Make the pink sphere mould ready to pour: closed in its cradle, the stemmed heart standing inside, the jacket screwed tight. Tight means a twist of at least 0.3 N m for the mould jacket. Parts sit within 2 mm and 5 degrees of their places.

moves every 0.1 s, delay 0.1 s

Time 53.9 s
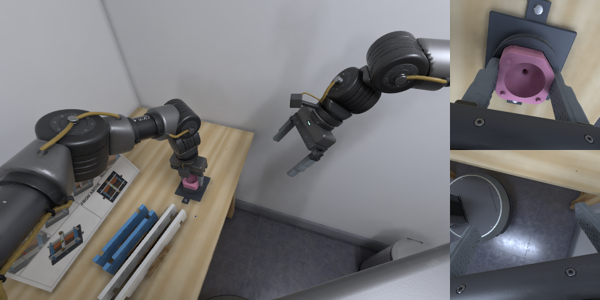C548 R537607341450587493486500599110e627538320 L470661356500600500595500469056e434566314 E486549

L500504500
L501505500
L501506500
L500500500500500500500
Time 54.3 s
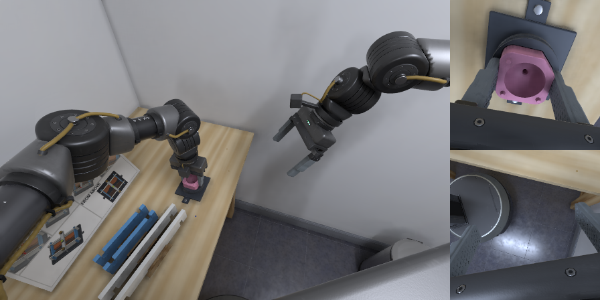C548 R537607341450587493486500599110e627539320 L470661356500600500595500469056e434567314 E486549

hold
hold
hold
hold
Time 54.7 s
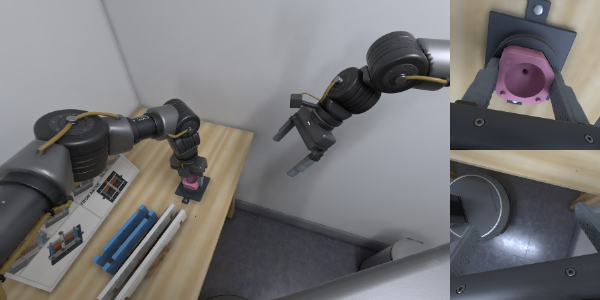C548 R537607341450587493486500599110e627538319 L470661356500600500595500469056e434566314 E486549

hold
L501500500500500500514
L501500500500500500510
hold
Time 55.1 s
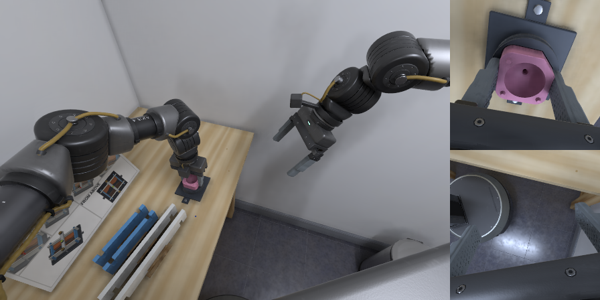C548 R537607341450587493486500599110e627538320 L470661356500600500595500469059e434567314 E486549

hold
hold
L499498500
L499496500500500500505
L499495500
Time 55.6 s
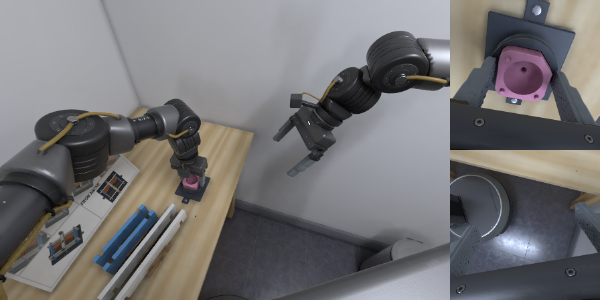C548 R537607341450587493486500599110e627538320 L470661356500600500595500469066e434566314 E486549

L500496499
hold
hold
hold
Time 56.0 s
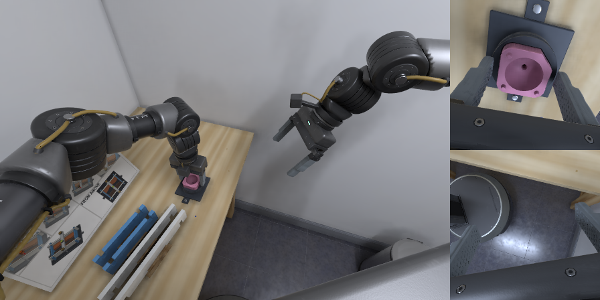C548 R537607341450587493486500599110e627538320 L470659356500600500595500469071e433566314 E486549

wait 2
L500490500
L499479500
L499466501e494471504
L498462500e494462504
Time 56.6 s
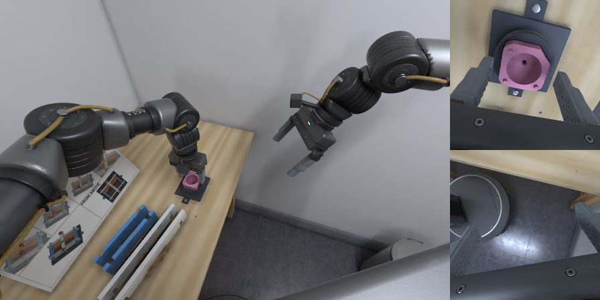C548 R537607341450587493486500599110e627538319 L470654356500600500595500469071e432563314 E486549

L495465496e489463502
L489474488500501500500e479473501
L480481478
L470484471500502500500e455480493
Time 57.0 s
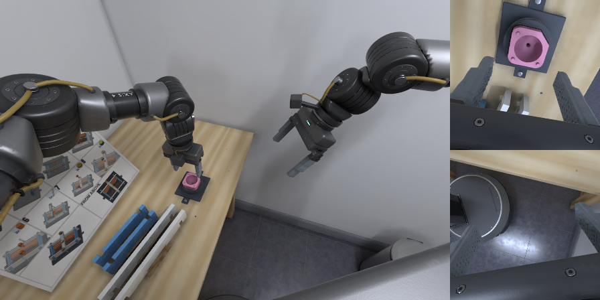C548 R537608341450586493486500599110e627539320 L467643353500600500595500468071e427552315 E486549

L463487464e452478490
L461488461499501500496e451480487
L461491460499501500500e449485484
L462496460499501500493
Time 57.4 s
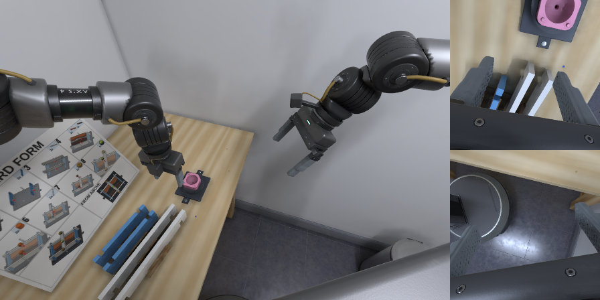C548 R537607341450586493486500599110e627539319 L454637340500600501594501466067e410543311 E486549

L463497463499502500500
L465497466499502500496
L466499467
L467500467500501500496
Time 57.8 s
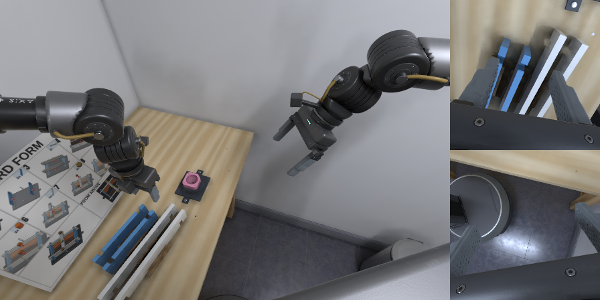C548 R537607341450586493486500599110e628538319 L440636326500600500593500464059e392540304 E486549

L466500468500502500500
L465500469500502500496e465497475
L465500469499502500500e467496474
L466500469499501500497
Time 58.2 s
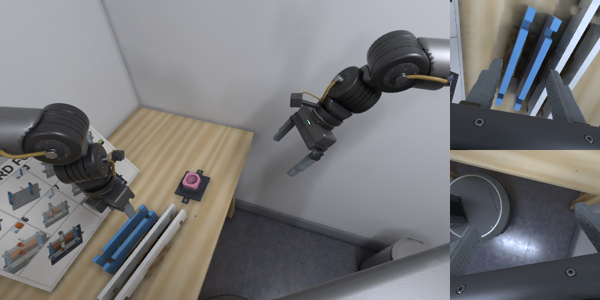C548 R537607341450586493486500599110e627538320 L427636314500600501593500462051e378540296 E486549

L466499469499501500500
L466499470500501500496
L466499468500502500500
L466499467500502500496
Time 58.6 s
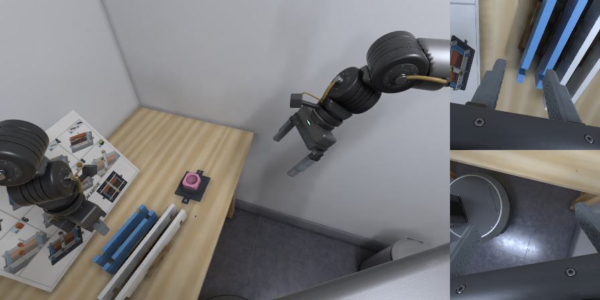C548 R537607341450586493486500599110e627538320 L414636302500600500592500461044e365540284 E486549

L467499466
L468499465499502501496e473500459
L469500465e476501458
L469500465500502500497e477502452
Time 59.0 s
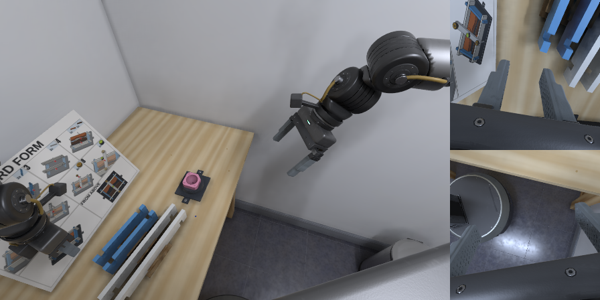C548 R537607341450587493486500599110e628538320 L402635290500600500591500458036e354541268 E486549

L469500463500501500500
L469500464500501500500
L468499463
L468499463500501500500
